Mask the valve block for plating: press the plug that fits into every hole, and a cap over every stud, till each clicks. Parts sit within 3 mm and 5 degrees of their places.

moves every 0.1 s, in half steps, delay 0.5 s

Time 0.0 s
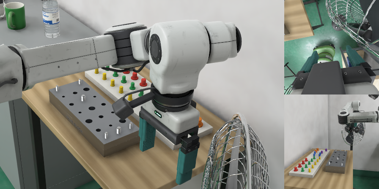C532 R517627399500600500561500421094e497604470

hold
B502504500
B506514500
B511527500
B516538499
B519546499
B521551499
B522553499
R500500500 B521550499
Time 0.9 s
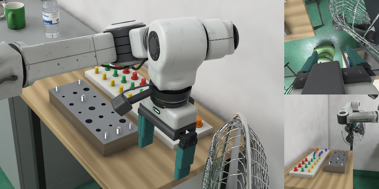C532 R515627405500600500561500421094e495604476

B518544500
B514534500
B509521500
hold
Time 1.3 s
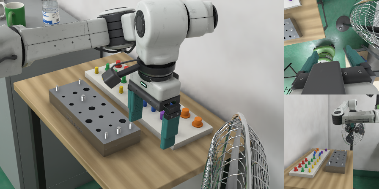C532 R509627427500600500560500420094e489604499

hold
hold
hold
hold
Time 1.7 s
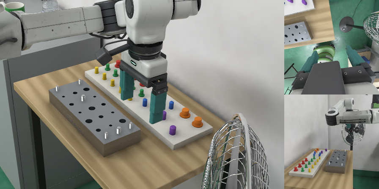C532 R505628443500600500560500420094e486605514

R498504507500500500496e492494509 B500500500
R495508515500500500493e483490523
R488514529e471486537
R485522540500500500489e459484550
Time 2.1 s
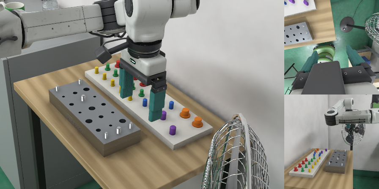C532 R505627443500600500560500420094e485605514

R478528560e437470567
R476536572500500500491e419458575
R474538579e406454575
R474546585500500500496e405486568
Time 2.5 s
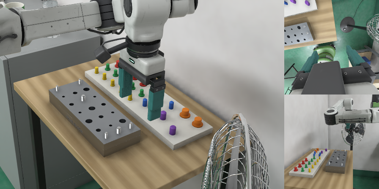C532 R504629446500600500560500420094e482603519

R475542586e410518558
R477538585499500501496e411532550
R474542585
R469542586500500500496
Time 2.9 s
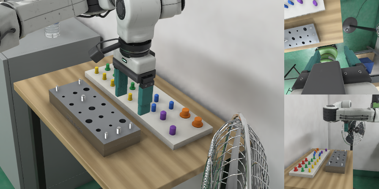C532 R499637461501600500560500420079e466595534

R472536583
R477536582501500501496e414522523
R482532573
R484526557501500499497e443528508
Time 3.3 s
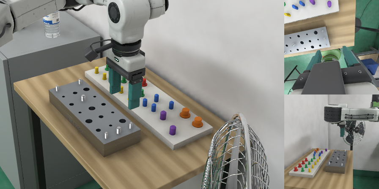C532 R494646479500600499560499420071e447601545

R488518538e460530503
R492510524
R495504512
R498502504
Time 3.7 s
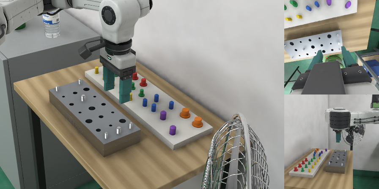C532 R489654496500600500560500420063e428606550

hold
hold
hold
R502502506500500500496
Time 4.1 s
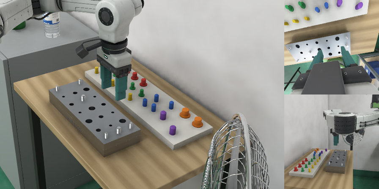C532 R487657502501600500560499420060e422611551

R506504516500500500492
R511508530
R514512543500500500489
R522518558
R527522567500500500497
R526518562
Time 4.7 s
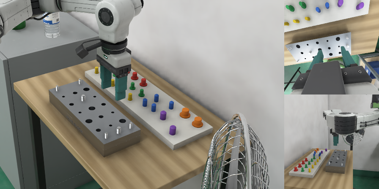C532 R487657503501600500560500420060e421611551

R521512551500500500496e499496501
R513508536
R507506523
R505502512
